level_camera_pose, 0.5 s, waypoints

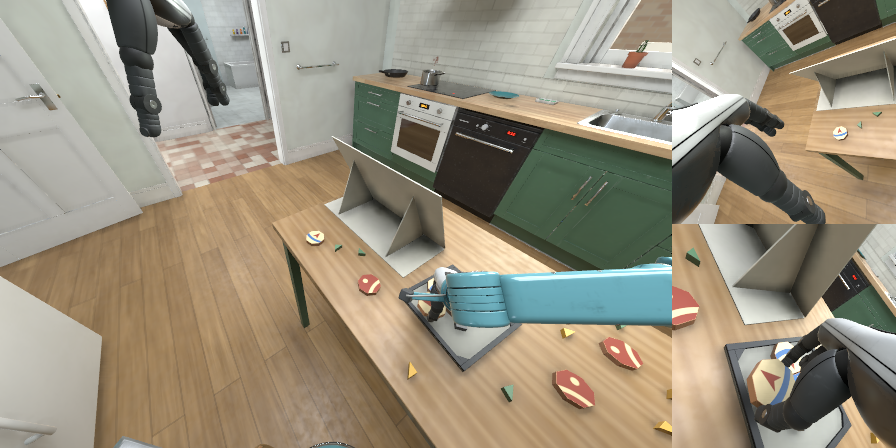R 222 476 261, 0 100 -1, 42 1 91, 36, tips 15 12 124, 15 81 125, 6 45 63. L -170 72 284, 0 100 0, -19 0 -98, 96, tips 15 12 123, 21 -106 124, 4 -106 125. Base. Camera 540, 0 67 75, 100 0 0
R556619315500600499542501591036t500500500i500500500m500500500 L458518321500600500481500402096t500500500i500500500m500500500 B500500500

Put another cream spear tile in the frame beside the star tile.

R582621324500600499470501595021t500510499i501489499
